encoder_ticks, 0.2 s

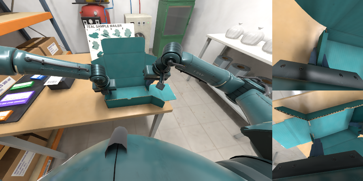R joints 66 44 -58 120 -114 92 -113, 461 -133 107, 36 20 -91, -4 98 20, 0. L joints 107 24 -124 104 76 -57 85, 509 94 22, 37 0 -93, -1 -100 0, 9. Torso joints 305. Base. Camera 109 -12 433, 68 -11 -72, -15 -99 0
2793,2548,1389,3412,748,3090,757,0,3268,2324,642,3227,2907,1403,3011,9,305,0,0,2048

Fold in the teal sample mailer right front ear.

2864,2509,1331,3432,843,3238,842,0,3267,2323,640,3227,2905,1403,3012,4,306,0,0,2048
